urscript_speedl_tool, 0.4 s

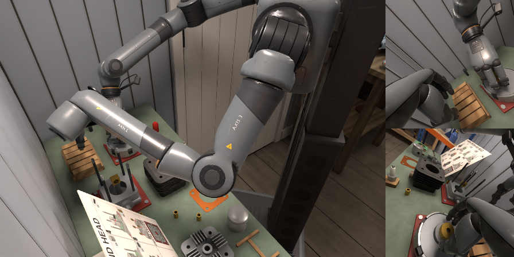R -262 667 732, 0 100 0, 7 0 -100, 44, tips 17 16 124, 26 77 125, 6 77 125, -13 40 66. L -355 584 612, -9 99 14, 56 17 -81, 30, tips 17 -24 123, 26 -70 125, 6 -70 124, -13 -40 67. Base. Camera 743, -1 66 75, 100 2 0

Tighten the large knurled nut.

speedl(in_tool([0.000, 0.000, 0.001, -0.01, 0.00, -0.02]), a=5) # right
rq_move(149) # right
set_thumb([0.000, 0.010, 0.000]) # right
set_index([-0.001, -0.007, 0.000]) # right
set_middle([0.000, -0.007, 0.000]) # right
set_ring([0.000, 0.000, 0.000]) # right
speedl(in_tool([0.000, 0.000, 0.000, 0.00, 0.00, 0.00]), a=5) # left
rq_move(176) # left
set_thumb([0.000, 0.000, 0.000]) # left
set_index([0.000, 0.000, 0.000]) # left
set_middle([0.000, 0.000, 0.000]) # left
set_ring([0.000, 0.000, 0.000]) # left
set_base([0.000, 0.000, 0.000])
